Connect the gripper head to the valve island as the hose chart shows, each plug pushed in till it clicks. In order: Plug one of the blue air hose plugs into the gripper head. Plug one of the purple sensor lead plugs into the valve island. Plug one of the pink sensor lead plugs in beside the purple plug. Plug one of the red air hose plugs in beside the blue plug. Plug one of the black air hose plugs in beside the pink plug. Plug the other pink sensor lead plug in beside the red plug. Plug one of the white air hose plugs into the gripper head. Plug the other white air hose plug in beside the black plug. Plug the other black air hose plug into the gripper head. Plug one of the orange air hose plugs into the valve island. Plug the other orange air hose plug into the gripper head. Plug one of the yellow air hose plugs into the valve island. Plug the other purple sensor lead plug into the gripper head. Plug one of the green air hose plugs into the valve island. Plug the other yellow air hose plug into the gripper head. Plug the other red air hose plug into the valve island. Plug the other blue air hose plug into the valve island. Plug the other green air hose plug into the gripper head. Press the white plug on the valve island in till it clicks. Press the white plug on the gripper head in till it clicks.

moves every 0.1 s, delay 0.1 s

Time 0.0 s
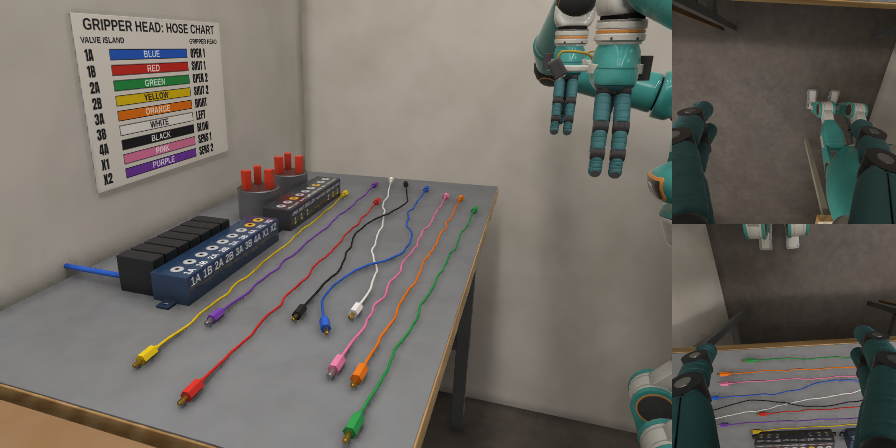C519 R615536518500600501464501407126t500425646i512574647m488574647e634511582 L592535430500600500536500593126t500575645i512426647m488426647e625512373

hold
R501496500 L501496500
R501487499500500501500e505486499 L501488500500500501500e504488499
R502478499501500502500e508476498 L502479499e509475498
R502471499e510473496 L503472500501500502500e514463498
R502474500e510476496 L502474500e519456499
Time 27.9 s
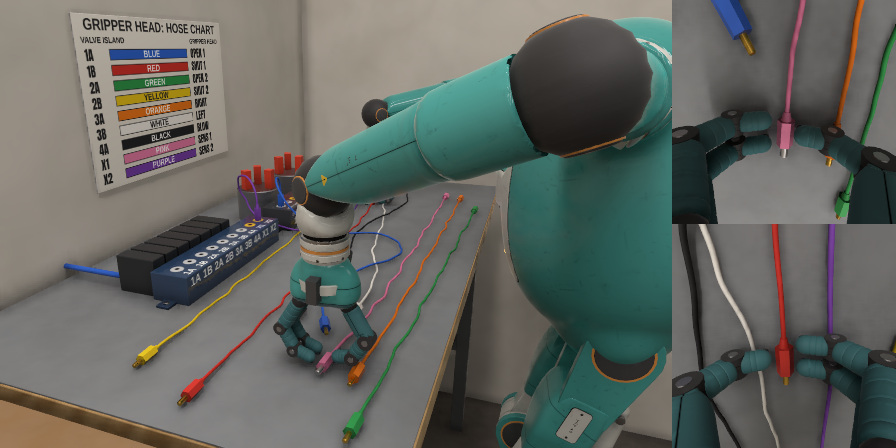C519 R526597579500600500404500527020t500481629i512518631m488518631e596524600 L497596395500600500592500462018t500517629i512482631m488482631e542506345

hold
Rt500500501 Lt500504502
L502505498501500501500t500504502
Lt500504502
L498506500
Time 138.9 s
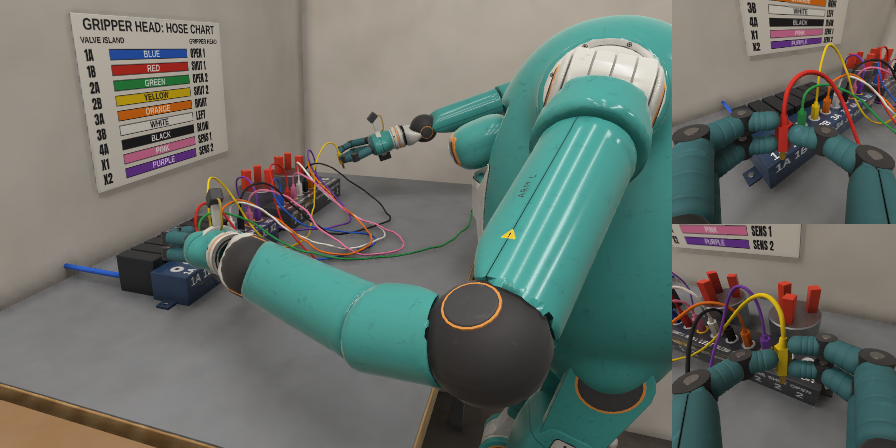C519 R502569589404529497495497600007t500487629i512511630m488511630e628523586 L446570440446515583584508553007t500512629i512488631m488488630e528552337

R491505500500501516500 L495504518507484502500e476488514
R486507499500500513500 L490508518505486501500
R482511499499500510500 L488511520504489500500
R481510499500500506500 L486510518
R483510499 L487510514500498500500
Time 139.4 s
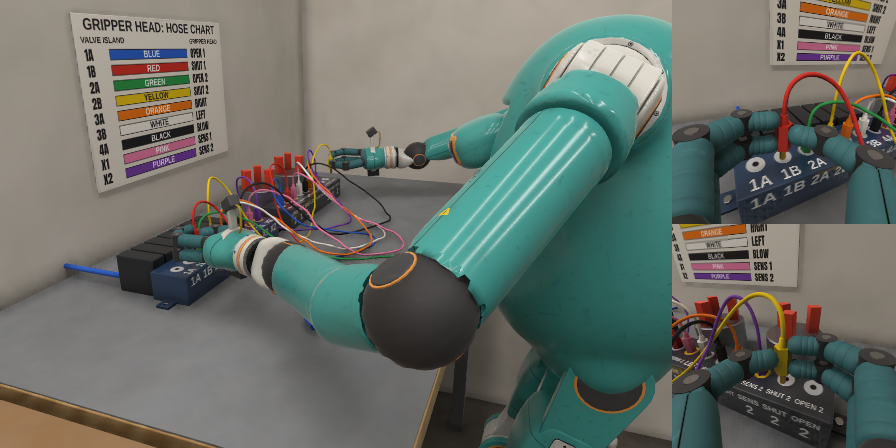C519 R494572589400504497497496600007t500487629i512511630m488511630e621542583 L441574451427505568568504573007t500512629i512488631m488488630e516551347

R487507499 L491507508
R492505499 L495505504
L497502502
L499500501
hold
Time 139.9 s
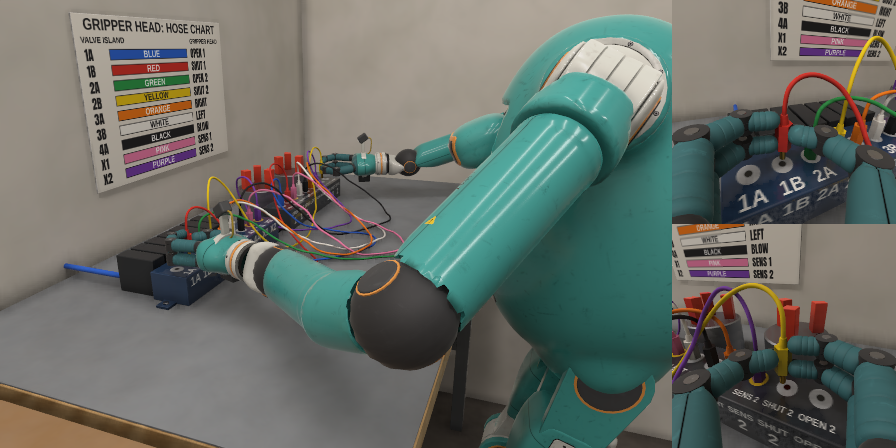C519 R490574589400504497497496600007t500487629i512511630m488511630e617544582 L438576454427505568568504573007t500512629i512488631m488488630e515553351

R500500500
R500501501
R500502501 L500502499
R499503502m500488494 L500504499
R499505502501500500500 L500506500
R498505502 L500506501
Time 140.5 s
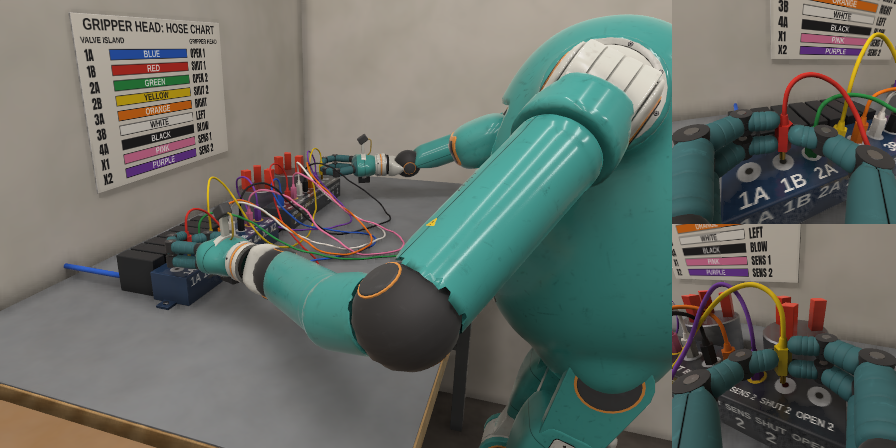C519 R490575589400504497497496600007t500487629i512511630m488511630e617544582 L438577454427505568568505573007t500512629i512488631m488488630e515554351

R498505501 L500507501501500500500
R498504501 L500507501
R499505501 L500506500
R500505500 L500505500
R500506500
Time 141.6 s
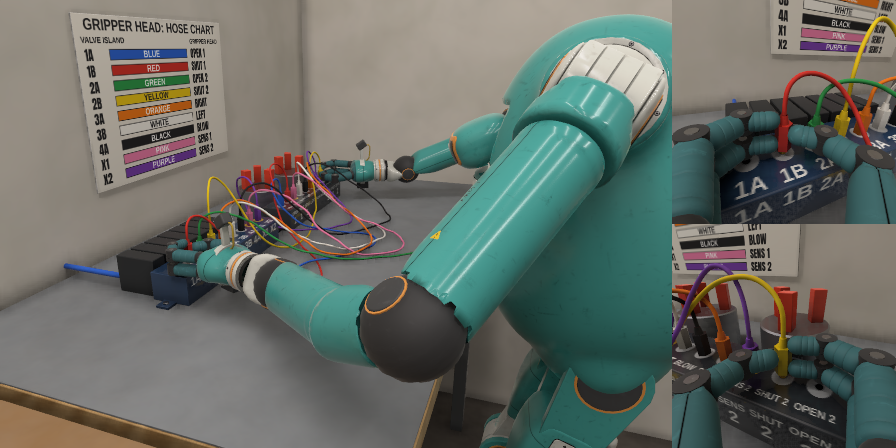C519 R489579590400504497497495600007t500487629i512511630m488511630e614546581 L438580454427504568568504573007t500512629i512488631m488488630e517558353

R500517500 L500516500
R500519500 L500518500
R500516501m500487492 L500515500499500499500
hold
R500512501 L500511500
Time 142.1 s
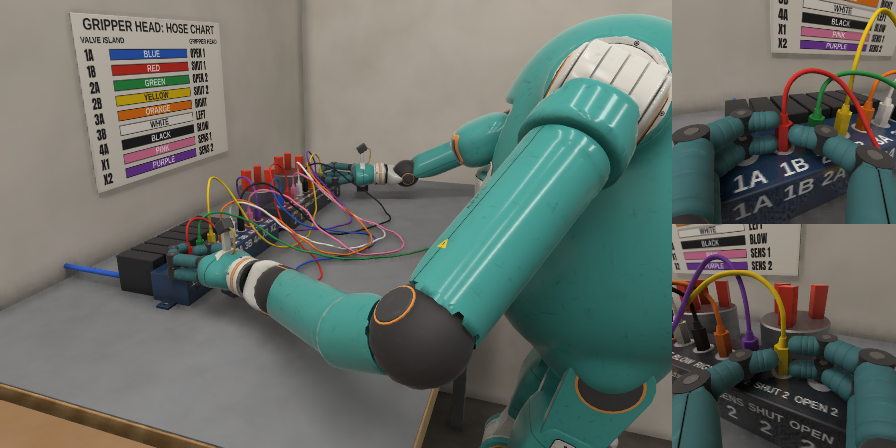C519 R489581590400502497497494600007t500487629i512511630m488511630e613547581 L438582454426502568568505573007t500512629i512488631m488488630e518560355

R500509500 L500508500
R500507500 L500506500
R500505500 L500504500
hold
hold
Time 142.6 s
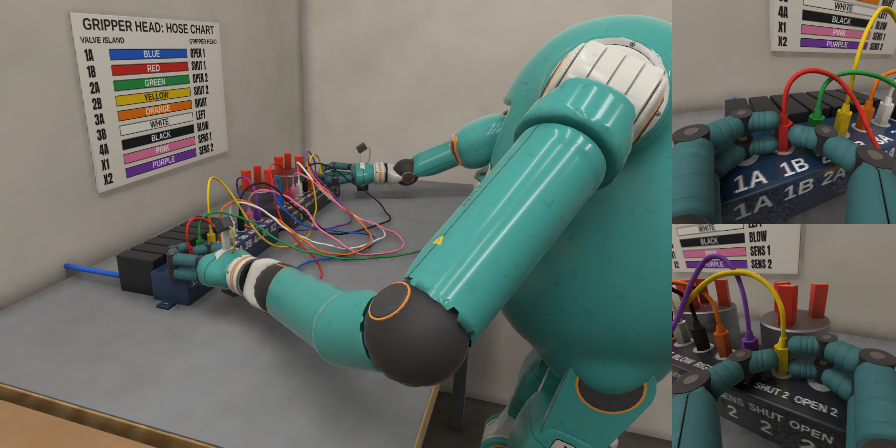C519 R489581590400504497497495600007t500487629i512511630m488511630e614546581 L438582454427504568568505573007t500512629i512488631m488488630e517559353

R500504500t500511493i500490495m500490495 L500503500t500488492i500511493m500511494
R500503500t500504498i500496499m500496499 L500502499t500496497i500504498m500504498
R502502500t500499500i500501500m500501500 L501501498t500501500i500499500m500499500
R505500500t500498500i500502500m500502500 L504499496t500502500i500498500m500498500
R511498500500500499500t500497500i500504500m500504500 L509497492t500503500i500496500m500496500
R518495500500500498500t500496500i500505500m500504500 L513495489500502500500t500504500i500495500m500495500
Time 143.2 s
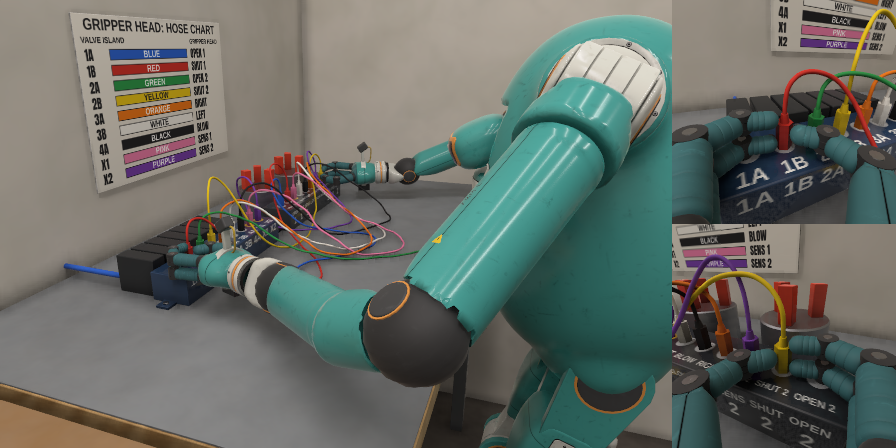C519 R491580590400505497497495600011t500485629i512513630m488513630e617545582 L439581452427504568568504573011t500514629i512487631m488486630e519558351

R527492500500500492500t500496500m500505500 L517492489499506499500t500505500i500495500
R532492499500500485500 L519490490497510498500
R534490496501500478500t500499500 L519488493496515497500i500499499
R535490494501500473500i500501500 L519490496494519496500
R537490494500499469500 L518490497493522496500e521517494
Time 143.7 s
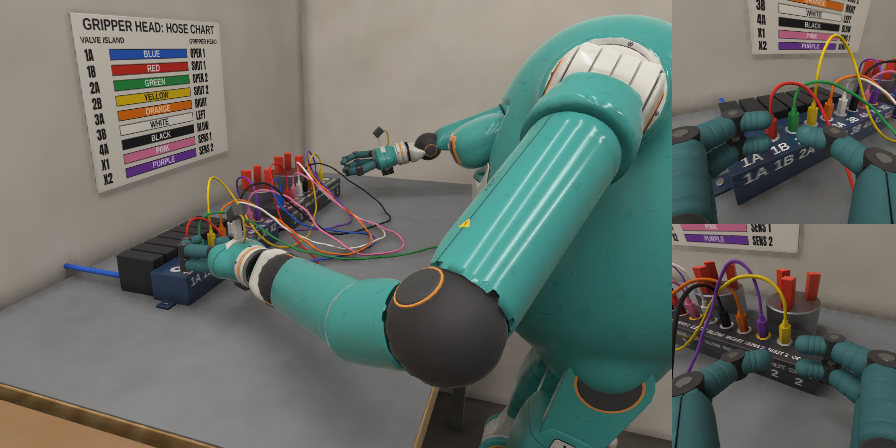C519 R509575589407535498496495600019t500481629i512517631m488517630e633528585 L450575448444512582583505556020t500519629i512482631m488482631e523551340

R539490494500500465500 L518490497492524495500e518523502
R541489494501500462500 L520490498491524494500e503506502
R542490492501499461500 L521491500488522494500
R544492493501497462500 L521496502483518492500
R547495494503493465500 L521502504476511490500
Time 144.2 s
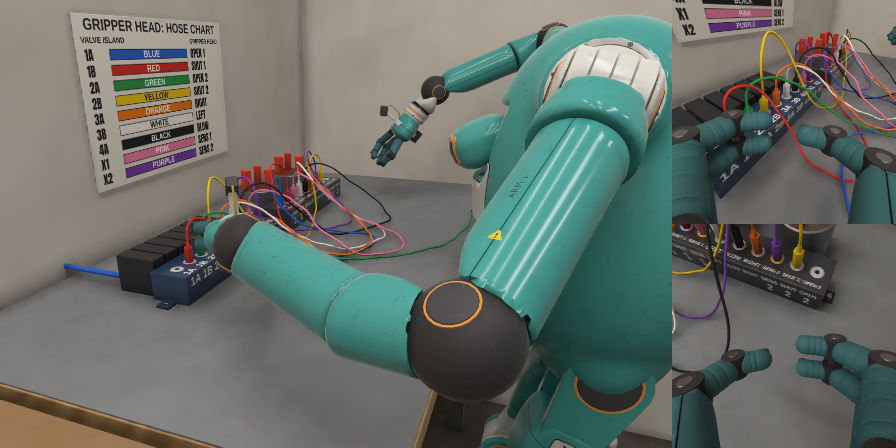C519 R530571585444583498492497600020t500481629i512518631m488518630e633498584 L460571447479531593598502522020t500519629i512482630m488482631e525552340

R549501494505486470500 L521508504469504490500
R551509494506478478500 L520513502465499491500e468450511
R552515494505471484500 L519515501463496491500e468469524
R554518493505465488500 L518516502462494491500
R555520494505463491500 L516515503462494492500
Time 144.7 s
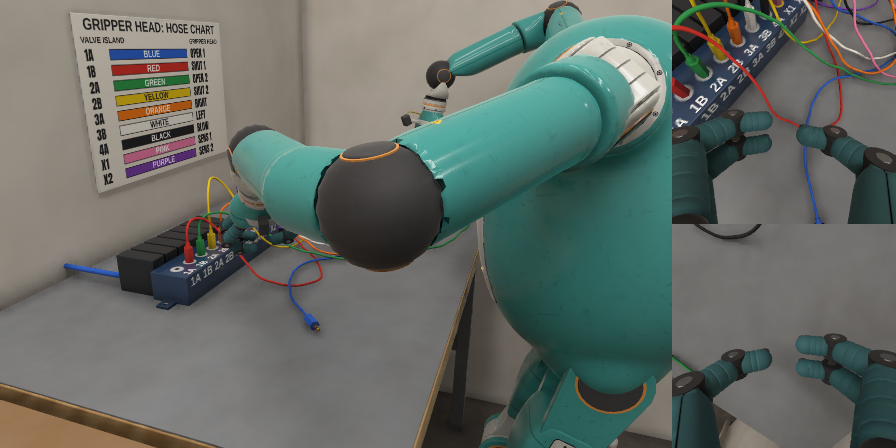C519 R559575581486599496453497588020t500481629i512518631m488518630e634486581 L471577447491581558598497521020t500519629i512482630m488482631e508527344

R553522494505464493500 L516518503464495492500
R546521494504468494500 L514517504468495493500
R534518495503476495500 L511516503476497495500
R522515497502484496500 L508514502484498496500
R511510499501492498500 L505511501492499497500
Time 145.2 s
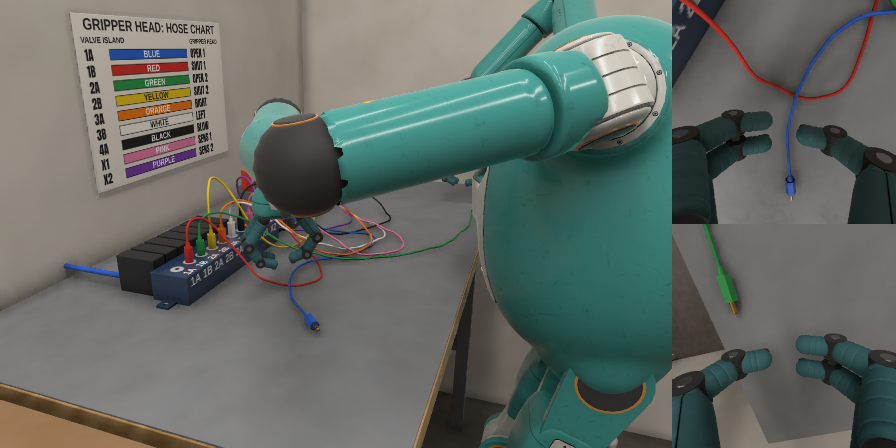C519 R583585578498600499413499549020t500481629i512518631m488518630e635472573 L478585447498600505595500530020t500519629i512482630m488482631e493525370

R504506499 L502507500
R501503499
L500501500500500500500
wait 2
B499501501
B492506505
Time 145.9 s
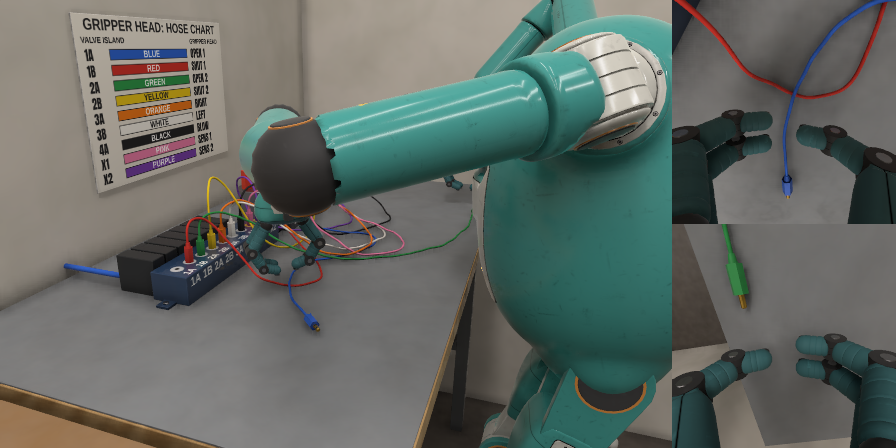C519 R585588578499600500411500545020t500481629i512518631m488518630e635473574 L478587447500600501595500531020t500519629i512482630m488482631e492526374

B482515511
B473522517
B469525520
B471524519
R500501502 B477519515
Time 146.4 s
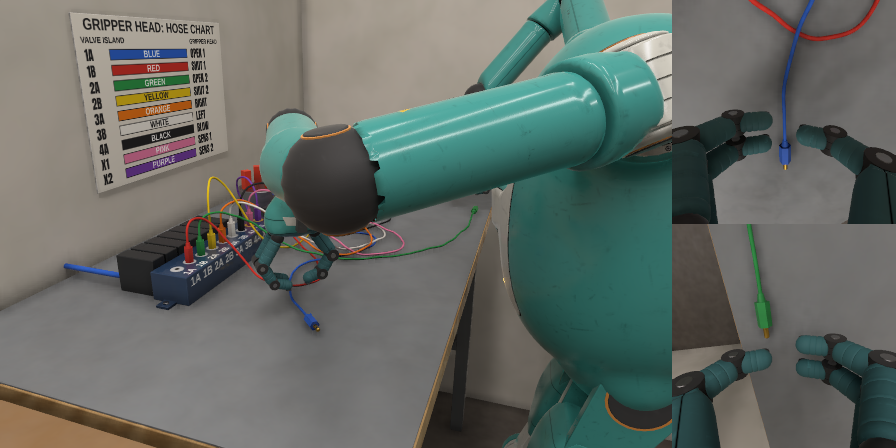C519 R586587565499600500409500541020t500481629i512518631m488518630e635473564 L485587430499600501594500535020t500519629i512482630m488482631e502526358

B487510508
hold
L499501503
hold
hold
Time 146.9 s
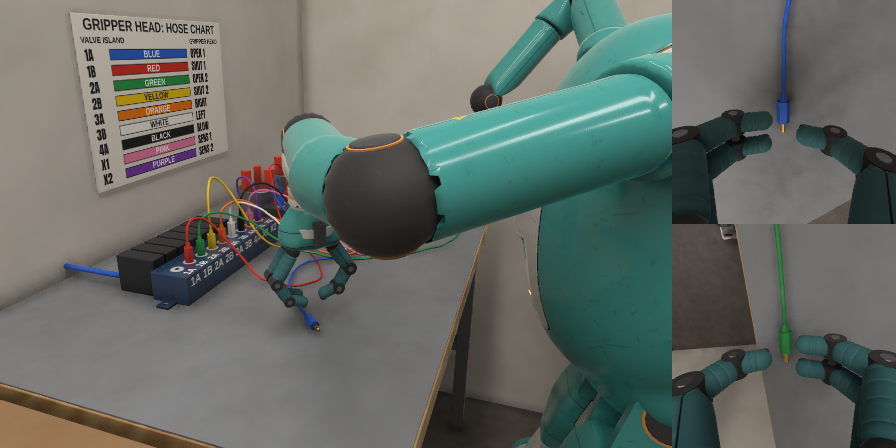C519 R587588559500600499408500538020t500481629i512518631m488518630e636472558 L490588421500600501593500538020t500519629i512482630m488482631e509526348

hold
hold
hold
hold
hold
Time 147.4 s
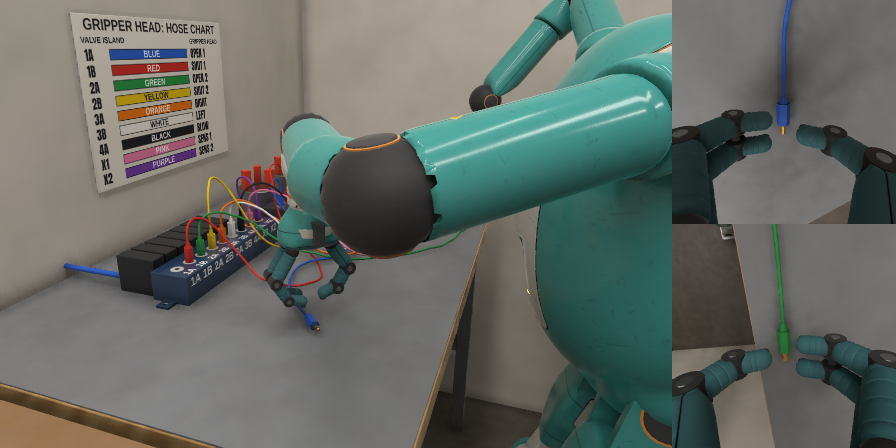C519 R587588558499600499408500538020t500481629i512518631m488518630e636472558 L490587420500600501593500538020t500519629i512482630m488482631e509526348

hold
R500507500 L500507500500499500500
R500514500 L499515501500497500500
R500519500 L499520501499497499500
R500520500501500500500 L500521501499498499500
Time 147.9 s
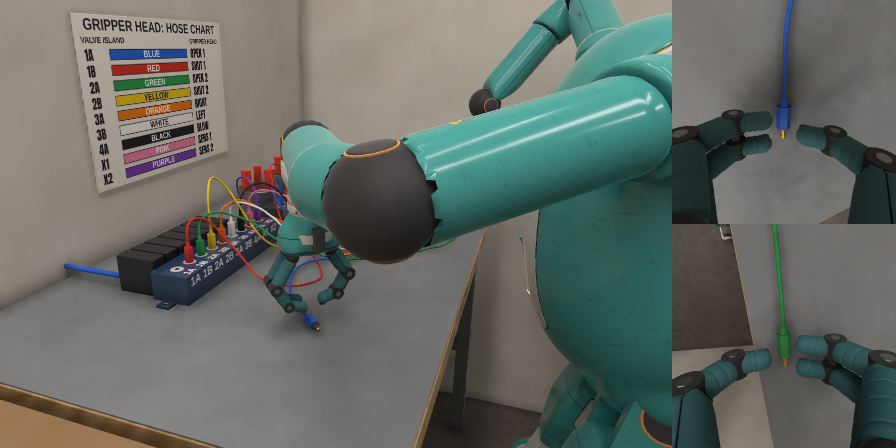C519 R587592558500600499408500538020t500481629i512518631m488518630e636478561 L490592420500600500591500541020t500519629i512482630m488482631e509529349

R500515500 L500516500500499500500
R501508500 L500509500
R500503500
R500501500
hold
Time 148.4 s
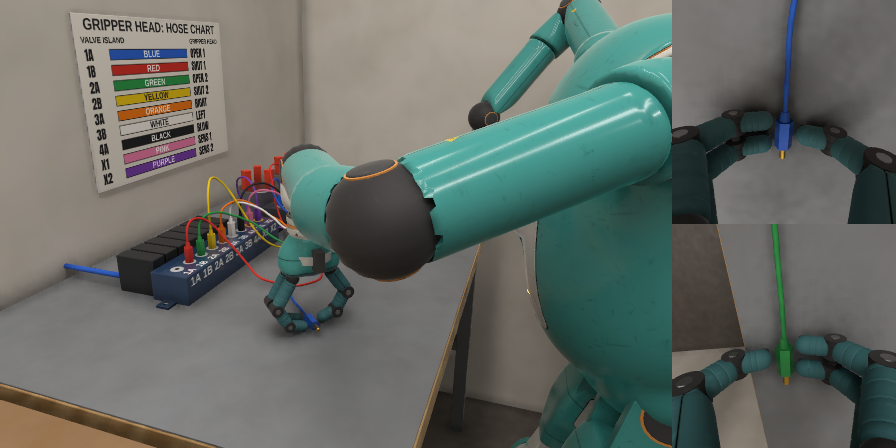C519 R587597558500600500408499538020t500481629i512518631m488518630e636482563 L490598420500600500591500542020t500519629i512482630m488482631e510532349

hold
hold
hold
R500499500
L500499500
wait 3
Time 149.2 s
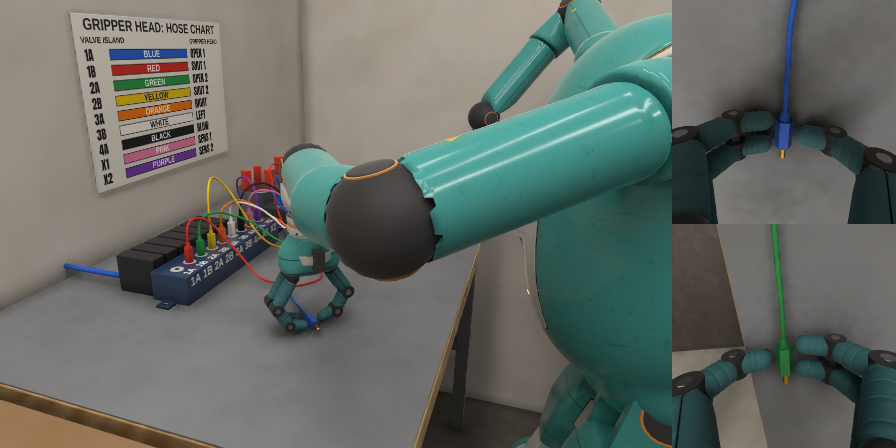C519 R587597558500600500408499538020t500481629i512518631m488518630e636482563 L490597420500600500591500542020t500519629i512482630m488482631e510531349

L500501501
hold
L500501501500499500500
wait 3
Rt500505500i500495500m500495500 Lt500494500i500505500m500505500
hold
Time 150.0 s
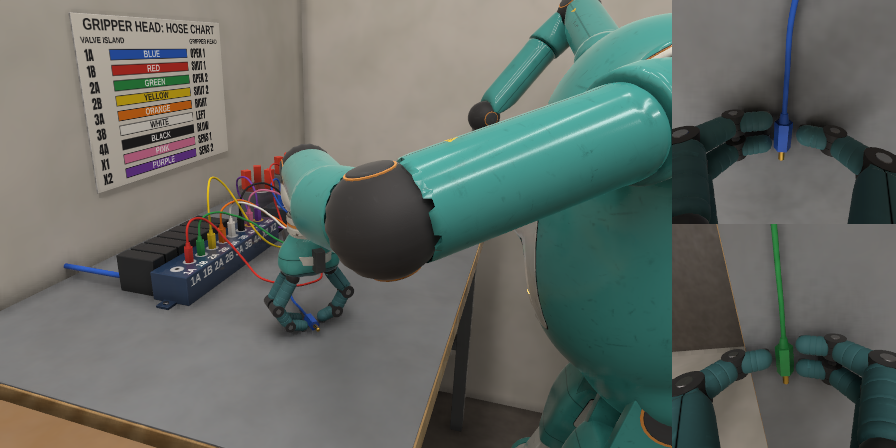C519 R587597558500600500408499538019t500481629i512518631m488518630e636482563 L490598421500600500591500542020t500519629i512482630m488482631e510532350

Rt500505500i500495500m500495500 Li500505500m500505500
Rt500501500i500495500m500495500 Lt500502500i500505500m500505500
Rt500501499i500498499m500498499 Lt500496497i500504498m500505498
R500500500t500508495i500493496m500493496 Lt500489492i500509494m500509494
Rt500514490i500489492m500489492 Lt500483489i500512492m500512492
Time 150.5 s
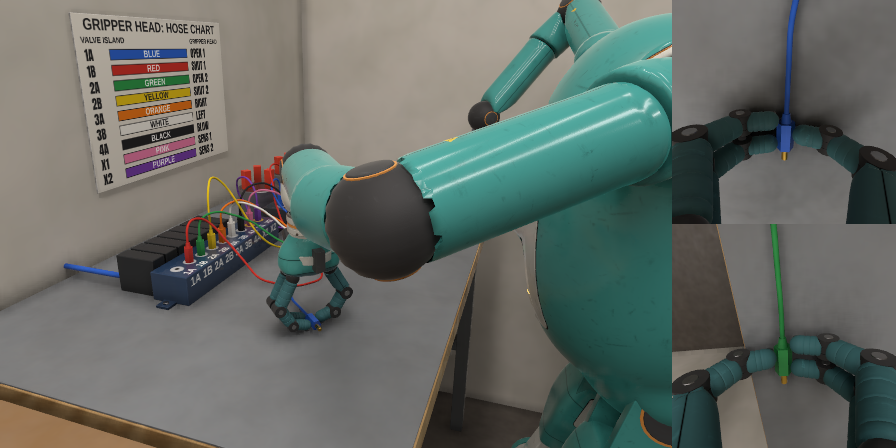C519 R587597558500600500408499538011t500485629i512513631m488513631e636482563 L490598421500600500591500542010t500515629i512488630m488488631e510532350

Rt500514491i500489493 Lt500487492i500510494m500510494
Rt500514492i500488494m500489495 Lt500485491i500512494m500511495
R500499500m500488495 L499500500t500485491
R500497500t500514491i500487493m500488494 L499497500t500484491i500513493m500512494
R499493500500501500500t500514490m500487493 L499493500
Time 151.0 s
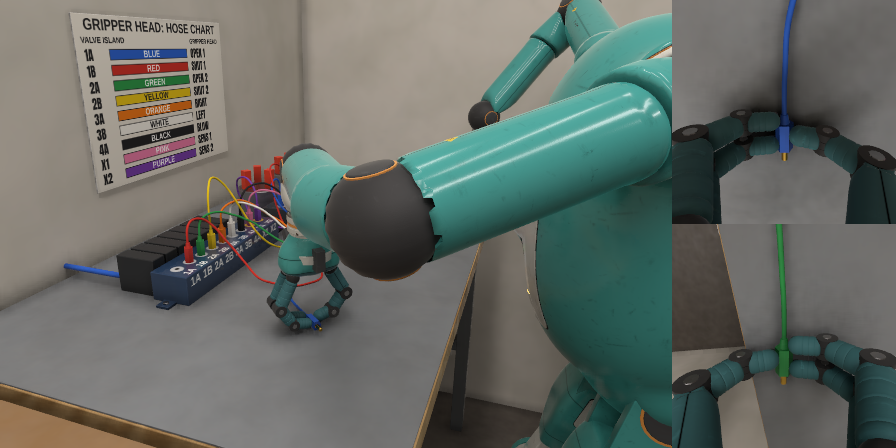C519 R587596558500600500408500538007t500487629i512512631m488512630e636481563 L490597421500600500591500542007t500513628i512488630m488489630e510531350

R497487501499503501500 L499488500502501501500
R495483503498505504500 L498483501505501502500
R492483505497508507500 L495482501510501503500
R487484507495512510500 L492484501514501505500
R483486509494515513500 L491487502517501506500
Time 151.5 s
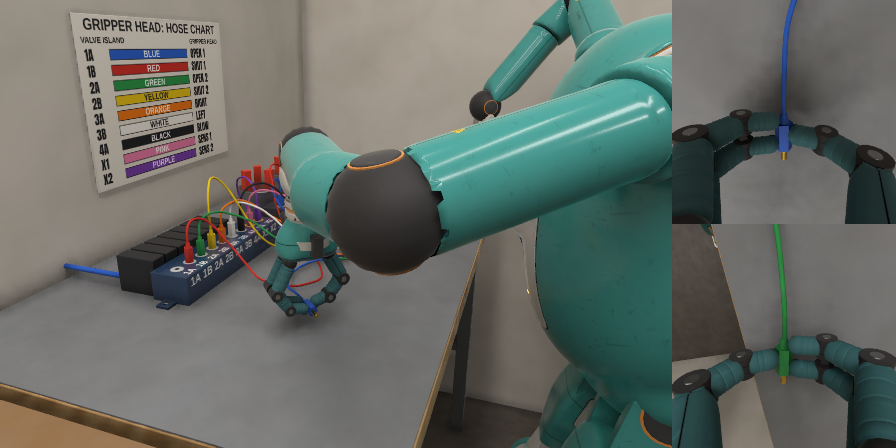C519 R584589560492600497412494547007t500487629i512512631m488511630e637472558 L488590422496599511591499541007t500512629i512488631m488488630e512529343

R481488510494517515500 L490488502519502507500
R481489511493518515500 L489488502520502507500
R481489510493519515500 L488489502520501507500t500485489i500514491m500513493e518500473
R480489511493519515500 L488490503520501507500
R481490510493518515500 L488490503520502507500
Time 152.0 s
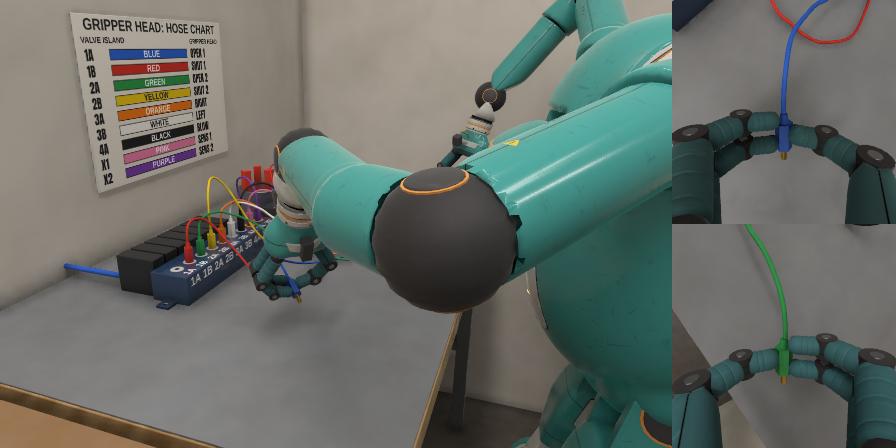C519 R574583564466594492434482573007t500487629i512512631m488511630e640471556 L482584424486590542592497538007t500512629i512488631m488488630e519529330

R481491509494518516500 L489490503520502507500
R481490510494519516500 L488489502521502508500
R481490509493519515500 L488490502521501508500
R480490509493518515500 L488490503520501507500
R480490509493518516500t500515490i500486491 L488490503520502507500
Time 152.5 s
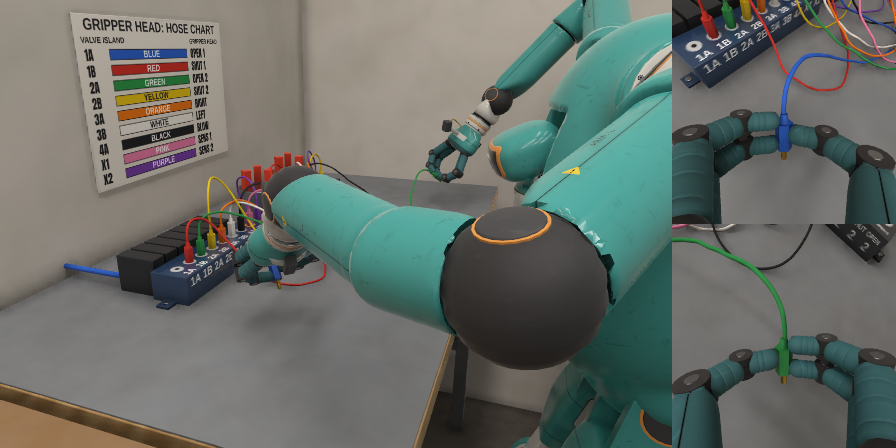C519 R561576571437578499473479594007t500487629i512511631m488511630e648477557 L475577426477562575594496533007t500512629i512488631m488488630e530535320

R480490508493519516500 L487490503520502508500
R479490507493519516500e505517505 L487491503520501508500
R479490508493518515500e495511506 L487491502520501508500
R477491509494515516500e490510508 L486492502519500508500
R475493510495512515500e485511510 L485494504516498507500
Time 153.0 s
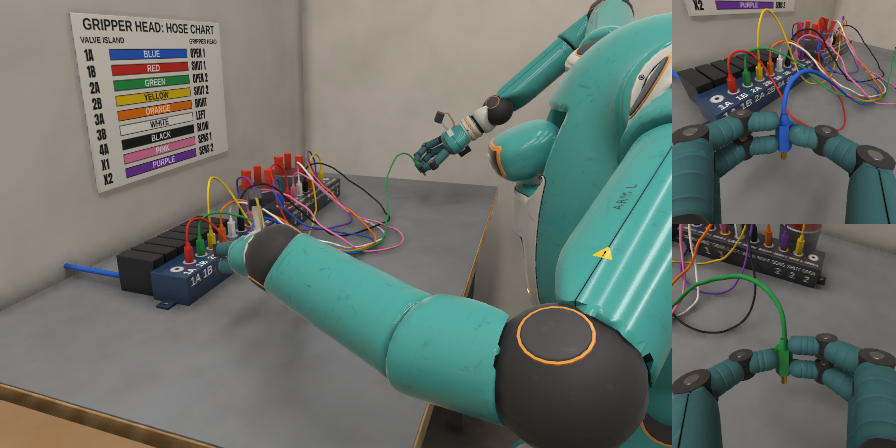C519 R551571575421560514508488599007t500487629i512511630m488511630e651485559 L469572429473531591596498529007t500512629i512488631m488488630e537551322

R473494513497507514500 L484494505512495506500
R470497515498501513500 L484497506508491504500
R467498516500497512500 L483499508504488503500
R466499516501494512500 L482501509502487502500
R466501516501493512500 L481501509501487502500
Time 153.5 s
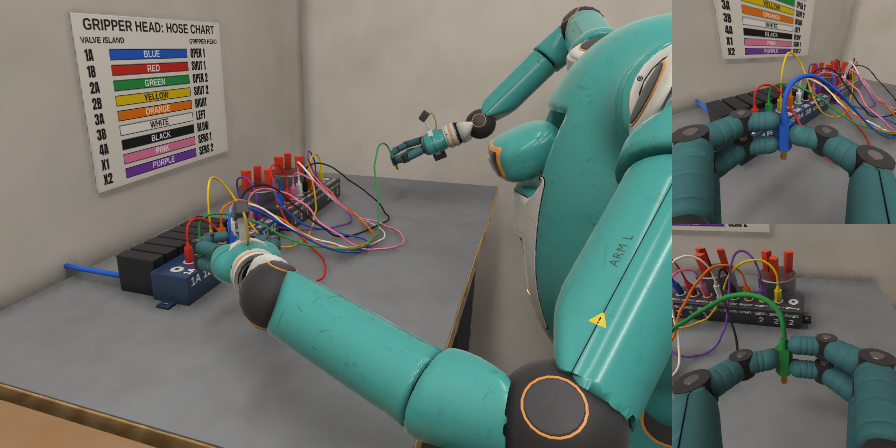C519 R534568583410540519519497598007t500487629i512511630m488511630e638490566 L460569432461510591592501540007t500512629i512488631m488488630e541565331

R466501516501493512500 L481501510501487501500
R467500515501493511500 L483499512501487501500
R470500514501494510500 L485500509501488501500e464451495
R471500514501494510500 L483502503501488501500e473466504
R470502513501494509500 L482506506500488501500
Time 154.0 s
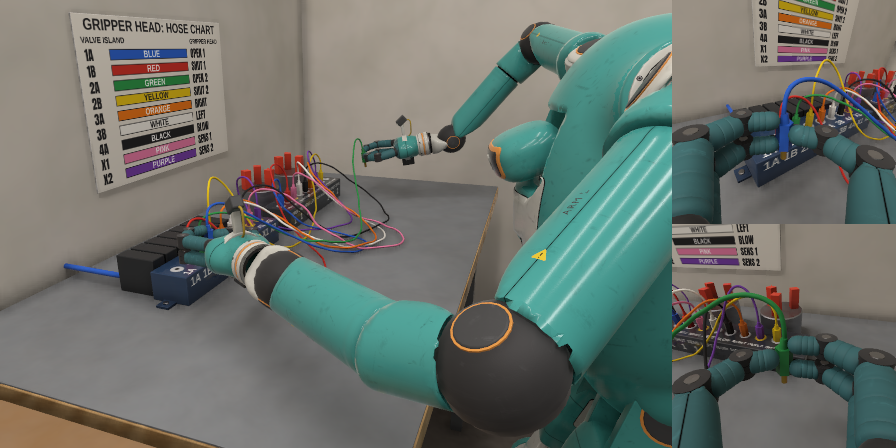C519 R516568591402519507506498600007t500487629i512511631m488512630e618498570 L450569437440506580580503560007t500512629i512488631m488488630e528551331

R469503513501495509500 L481504509500489501500
R469505510501496508500e464524495 L481506512500491500500
R471508506501498505500 L481509513500494500500
R475509503501499503500 L483510513500497500500
R480510501 L486510512
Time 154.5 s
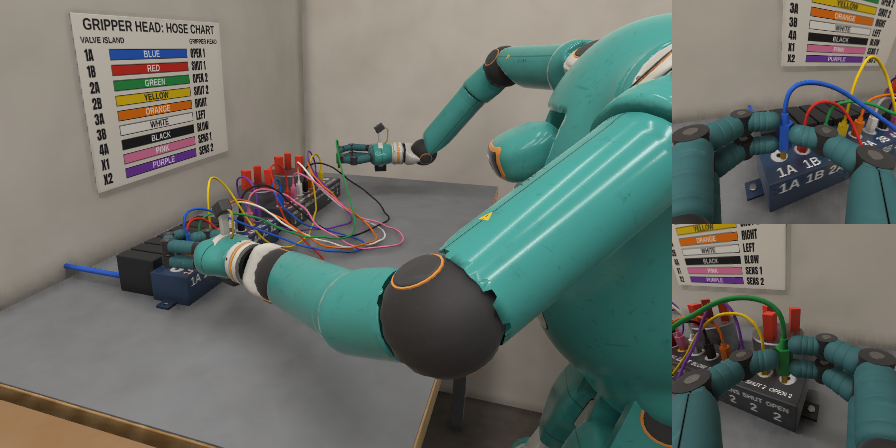C519 R498571597400504497497496600007t500487629i512511631m488512630e596514568 L438573442426504568568504574007t500512629i512488630m488488630e520550344

R486507500 L490507509
R492505501 L494505506i500514490m500512494
hold
R499501500 L500501500500499500500
hold
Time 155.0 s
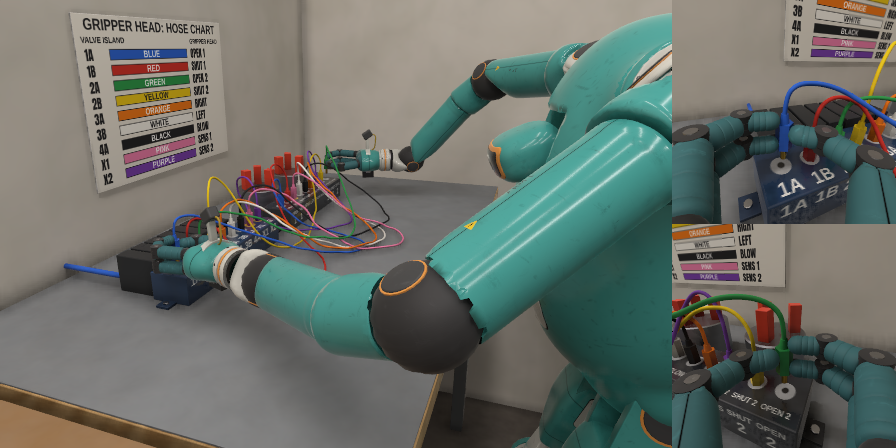C519 R493574597400504497497496600007t500487628i512511631m488512630e592517567 L435576446426504567567504574007t500512629i512488630m488488630e519552348

L500500500
hold
hold
R501502500 L499502499
R501504500 L499505499
R500507501 L499507499
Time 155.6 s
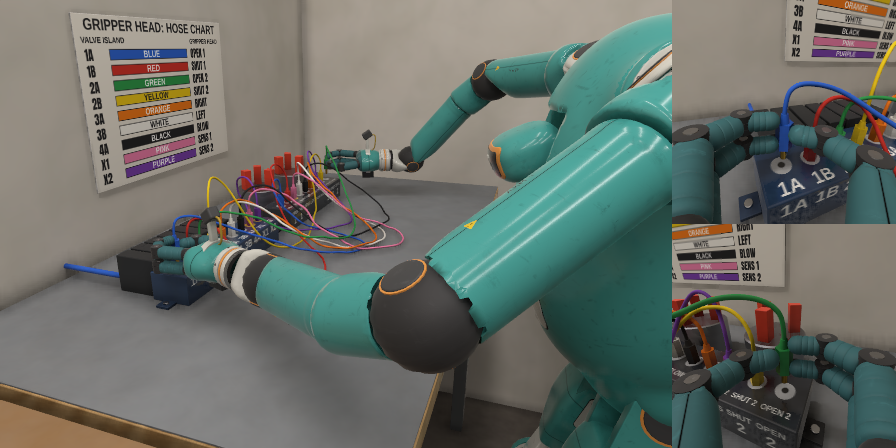C519 R493574597400504498497496600007t500488628i512511631m488512630e592518567 L434576446426504567567504574007t500512629i512488630m488488630e519552348

R499507501 L499506500
R499506500 L499507500
R499505500 L499506500
R499505500 L500505500
R499506499t500514491i500486490 L500506500500500500500
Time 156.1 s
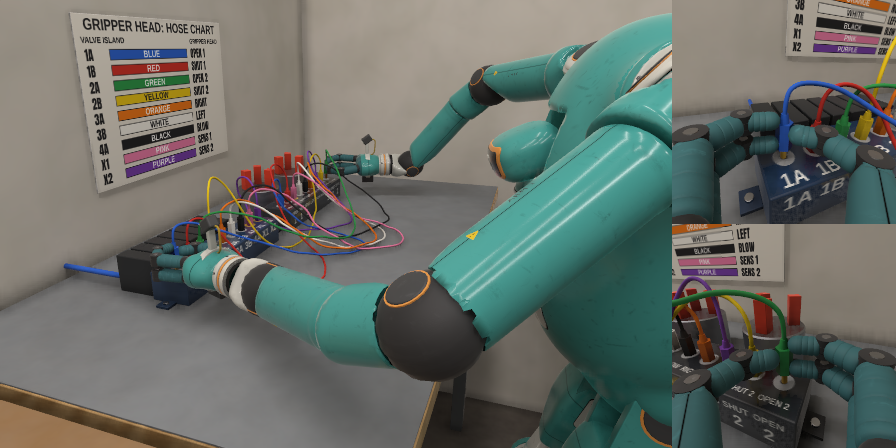C519 R493577597400504497497496600007t500488628i512511631m488512630e591521566 L434579446426504567567504574007t500512629i512488630m488488630e520555350

R499507499
hold
R500508499 L499503500
L499502500
hold
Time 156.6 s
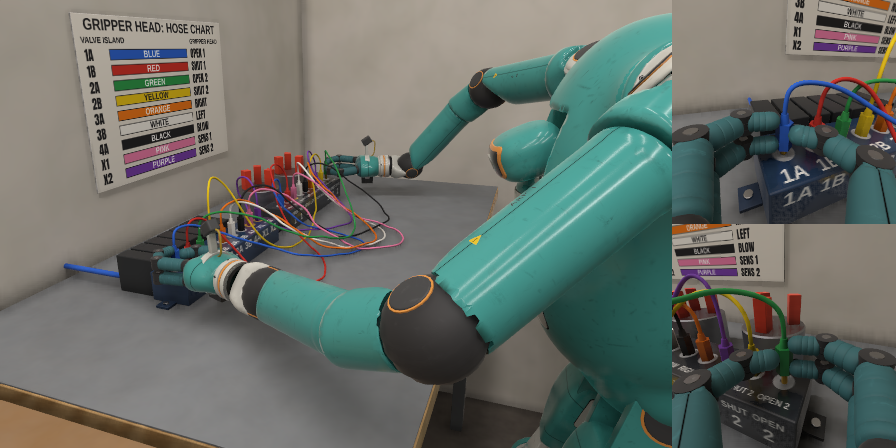C519 R492578597400503498498496600007t500488628i512511631m488512630e590522566 L434580446426504567567504574007t500512629i512488630m488488630e521557351

hold
R500505500
R500503499
R500500499
R500496499
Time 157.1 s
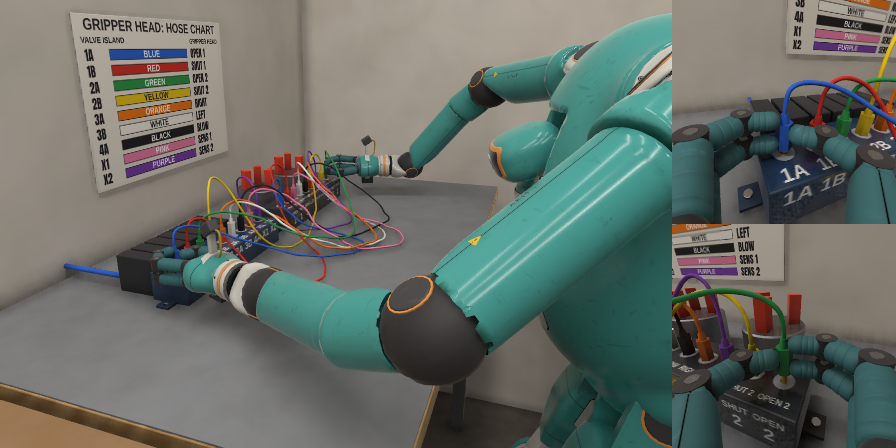C519 R492578597400504498498496600007t500488628i512511631m488512630e591522566 L434580446426504567567504574007t500512629i512488630m488488630e521557350

R500494500
R500493500
R499496500
R499498500
hold
